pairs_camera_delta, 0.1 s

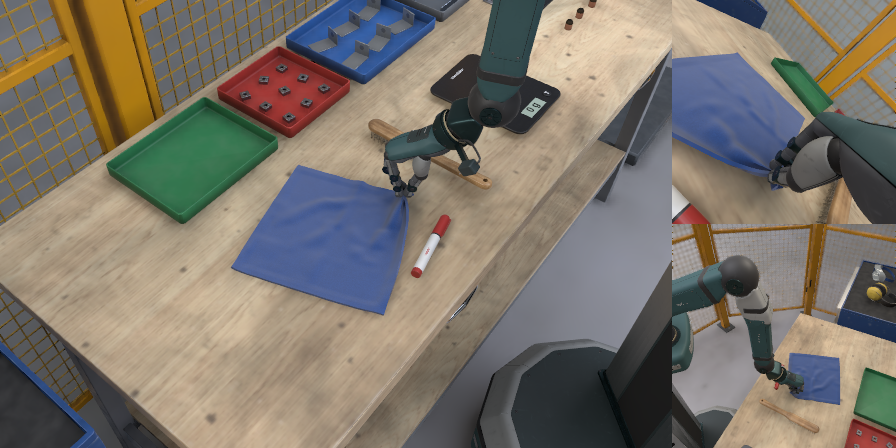R 114 -60 1171, -3 67 74, -94 -27 21, 0, tips 15 38 125, 21 50 126, 4 49 124. Camera 1788, -1 -66 -76

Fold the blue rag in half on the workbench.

position x=-24 y=-30 z=-19 rotation rx=-0.6 ry=+1.0 rz=-0.2 thumb thumb_x=+3 thumb_y=+33 thumb_z=-16 index index_x=-2 index_y=-22 index_z=-11 middle middle_x=+1 middle_y=-8 middle_z=-5
